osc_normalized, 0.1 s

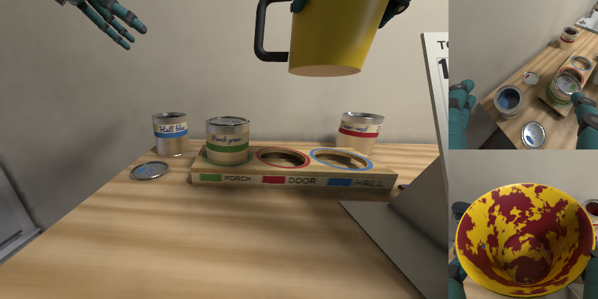R 525 35 316, 60 45 -66, 54 -84 -7, 112, tips 0 -62 146, 12 71 147, -12 64 146. L 476 431 314, 72 -33 -61, -43 -91 0, 126, tips 0 75 145, 12 -74 147, -12 -74 147. Base. Head 28 22. Camera 190 44 214, 82 44 -37, 47 -88 0

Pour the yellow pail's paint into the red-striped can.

[0.000, 0.000, 0.000, 0.000, 0.000, 0.000, -0.54, 0.000, 0.000, 0.000, 0.000, 0.000, 0.000, 0.000, 0.000, 0.000, 0.000, 0.000, 0.000, 0.000, 0.000, 0.000, -1.00, 0.000, 0.000, 0.000, 0.000, 0.000, 0.000, 0.000, 0.000, 0.000, -0.005, 0.013, -0.005, 0.000, 0.000]
